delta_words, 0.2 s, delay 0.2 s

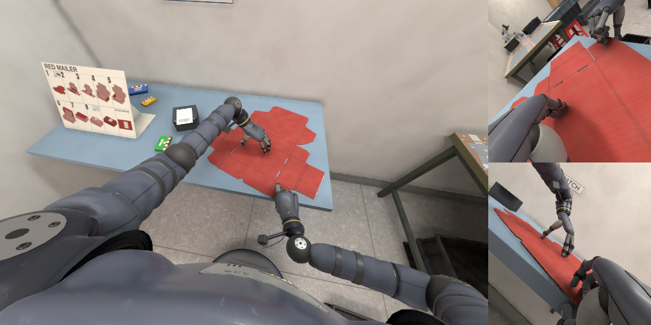R 130 613 266, -4 79 61, -5 -61 79, 17, tips 17 24 106, 17 69 108, 6 43 75, -10 40 66, -22 39 60. L 50 591 498, 3 100 0, -92 3 39, 96, tips 15 11 122, 21 -106 124, 4 -107 125, -13 -107 122, -28 -104 102. Base. Camera 1406, 0 82 58, 100 0 0

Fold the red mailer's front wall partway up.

R right 3 up 7 tipaway 0 close 1t499500501i500500500m500500500r500500500l501501500 L down 8 near 1 tipaway 0t501496501m499500501
